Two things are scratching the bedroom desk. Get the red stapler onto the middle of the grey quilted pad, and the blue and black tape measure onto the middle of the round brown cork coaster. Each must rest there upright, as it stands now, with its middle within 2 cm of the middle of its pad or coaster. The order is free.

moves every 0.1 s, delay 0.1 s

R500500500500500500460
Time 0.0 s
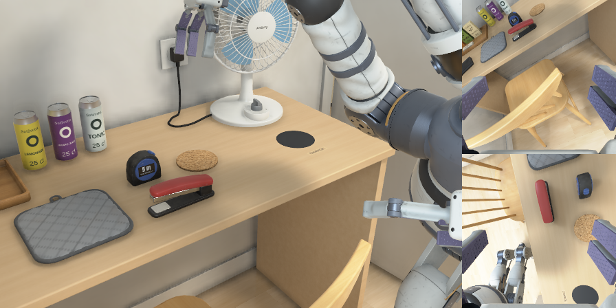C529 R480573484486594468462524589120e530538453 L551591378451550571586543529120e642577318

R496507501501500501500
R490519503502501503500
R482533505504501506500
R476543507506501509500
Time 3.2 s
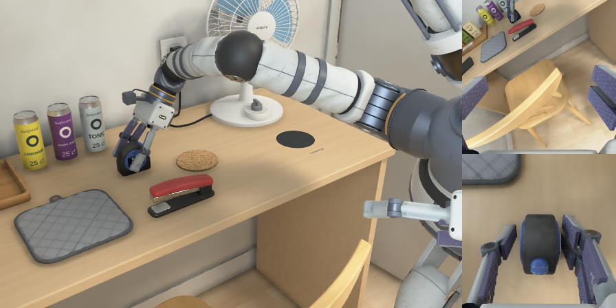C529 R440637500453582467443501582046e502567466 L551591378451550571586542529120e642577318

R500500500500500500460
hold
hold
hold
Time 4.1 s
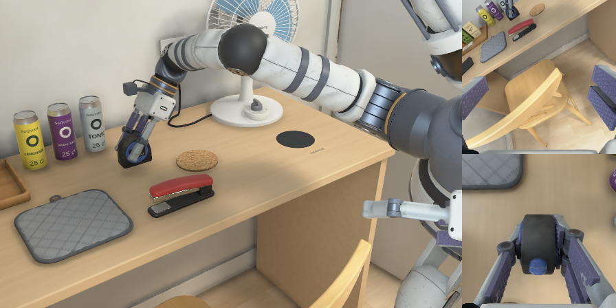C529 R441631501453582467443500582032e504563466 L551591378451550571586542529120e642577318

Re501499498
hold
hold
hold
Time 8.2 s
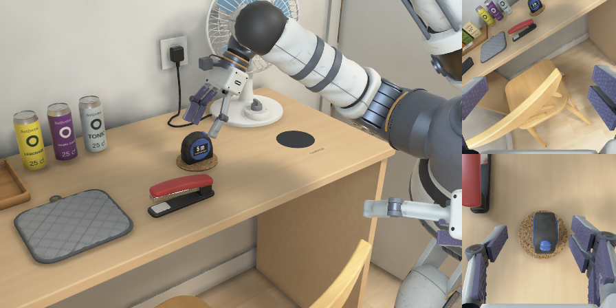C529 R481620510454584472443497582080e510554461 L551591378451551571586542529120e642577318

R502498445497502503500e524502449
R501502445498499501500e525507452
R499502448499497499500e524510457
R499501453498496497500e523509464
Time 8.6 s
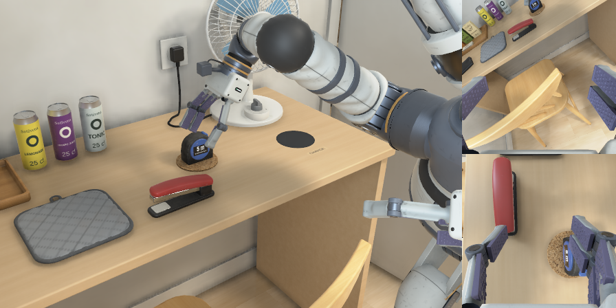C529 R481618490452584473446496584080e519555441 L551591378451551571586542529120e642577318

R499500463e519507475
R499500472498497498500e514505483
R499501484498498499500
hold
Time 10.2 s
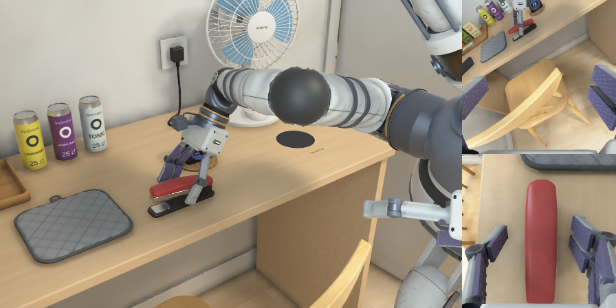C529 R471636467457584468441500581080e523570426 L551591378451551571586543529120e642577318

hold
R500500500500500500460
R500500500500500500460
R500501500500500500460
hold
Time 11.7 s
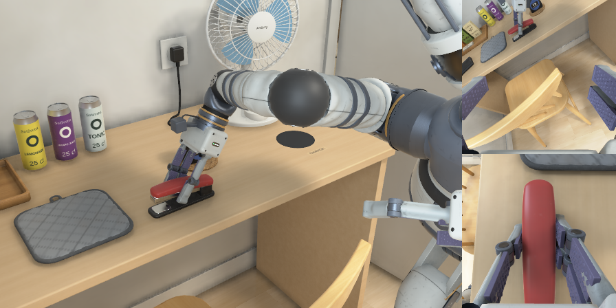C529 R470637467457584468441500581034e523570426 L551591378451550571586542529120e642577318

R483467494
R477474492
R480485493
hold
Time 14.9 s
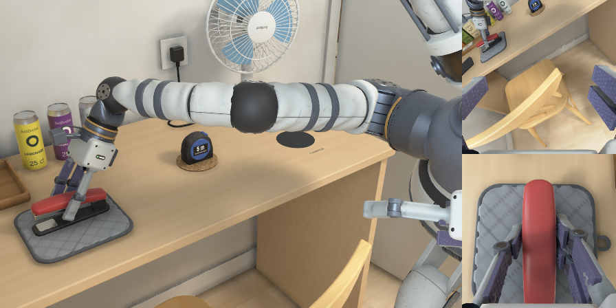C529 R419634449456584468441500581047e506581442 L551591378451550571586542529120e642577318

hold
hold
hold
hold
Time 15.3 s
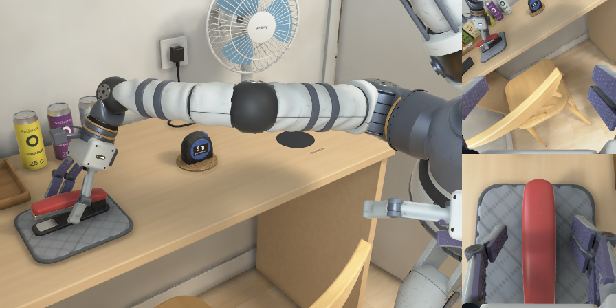C529 R419634449456584468441500581080e506580442 L551591378451550571586542529120e642577318

hold
R504493503
R508485506
R514473510e508483495
R518467512e508482495
R519462513
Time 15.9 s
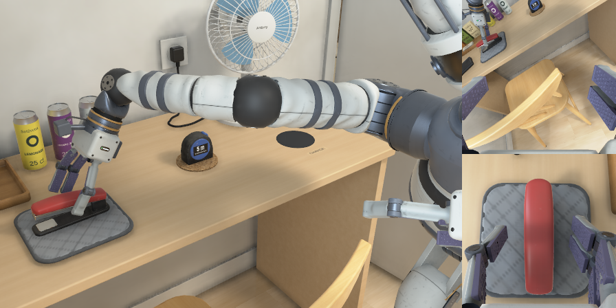C529 R421629451456584468441500581080e508577441 L551591378451550571586542529120e642577318

R520462514
R518466513
R516471512
R512478508
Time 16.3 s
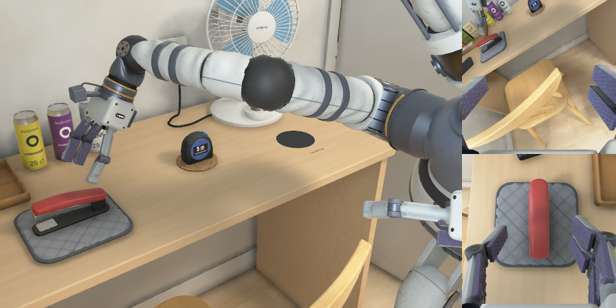C529 R429615457456584468441500581080e512568439 L551591378451550571586542529120e642577318

R509483506
R504490503
hold
R500500500
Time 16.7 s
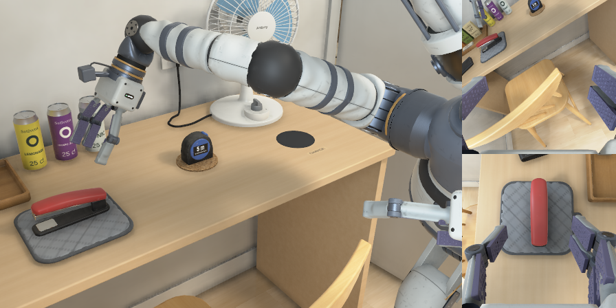C529 R432608459456584468441500581080e514564440 L551591378451550571586542529120e642577318

hold
hold
hold
hold
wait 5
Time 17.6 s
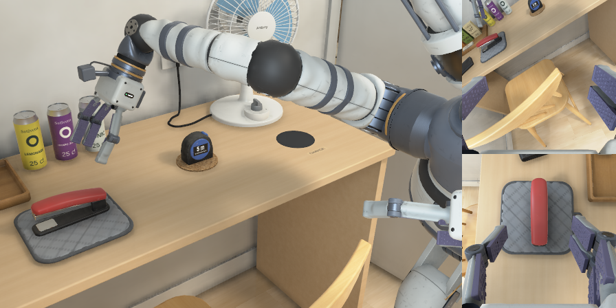C529 R432608459456584468441500581080e514564440 L551591378451550571586542529120e642577318

hold
hold
hold
hold
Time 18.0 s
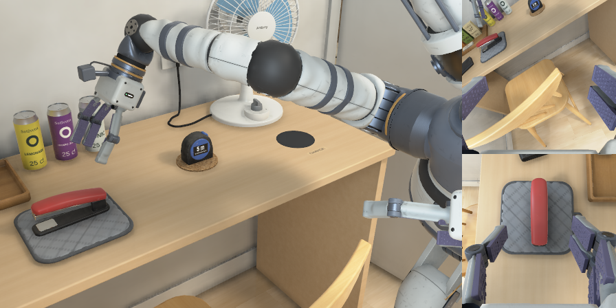C529 R432608459456584468441500581080e514564440 L551591378451550571586542529120e642577318

hold
hold
hold
hold
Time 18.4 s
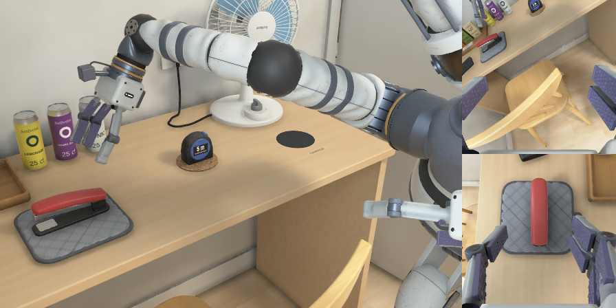C529 R432608459456584468441500581080e514564440 L551591378451550571586542529120e642577318

done
